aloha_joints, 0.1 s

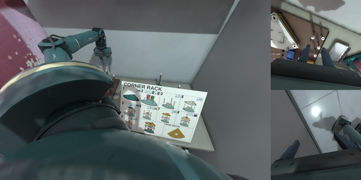R joints -16 25 -38 35 -136 10 -33, 32 -377 443, 1 -3 -100, -53 85 -3, 110. L joints 91 92 -93 59 -88 88 -162, 302 716 1008, 0 -1 -100, 77 -64 0, 36. Torso joints 453. Base. Head 52 46. Camera 79 63 1382, 43 55 -72, 78 -62 0
[1.585, 1.602, -1.627, 1.035, -1.544, 1.540, -2.828, 0.32, -0.278, 0.433, -0.655, 0.606, -2.368, 0.178, -0.567, 1.00, 0.453, 0.000, 0.000, 0.000, 0.901, 0.801]

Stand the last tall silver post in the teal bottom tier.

[1.538, 1.581, -1.662, 0.956, -1.501, 1.468, -2.913, 0.32, -0.277, 0.433, -0.656, 0.605, -2.367, 0.178, -0.568, 1.00, 0.453, 0.000, 0.000, 0.000, 0.901, 0.801]
